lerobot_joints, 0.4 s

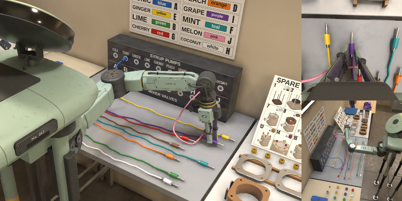R joints -14 95 82 86 -98 -87 15, 720 -331 36, 0 -22 -98, -100 -2 0, 14. Torso joints 617. Base. Camera -423 -712 923, 73 43 -52, 53 -85 4
{"j1.pos": -14.0, "j2.pos": 94.6, "j3.pos": 81.6, "j4.pos": 86.5, "j5.pos": -97.5, "j6.pos": -86.6, "j7.pos": 15.3, "grip.pos": 12, "t1.pos": 617.1, "forward.pos": 0.0, "left.pos": 0.0, "turn_left.pos": 0.0}

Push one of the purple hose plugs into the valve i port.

{"j1.pos": -7.6, "j2.pos": 98.2, "j3.pos": 79.6, "j4.pos": 90.3, "j5.pos": -98.2, "j6.pos": -87.9, "j7.pos": 0.0, "grip.pos": 0, "t1.pos": 617.9, "forward.pos": 0.1, "left.pos": -0.1, "turn_left.pos": 0.0}
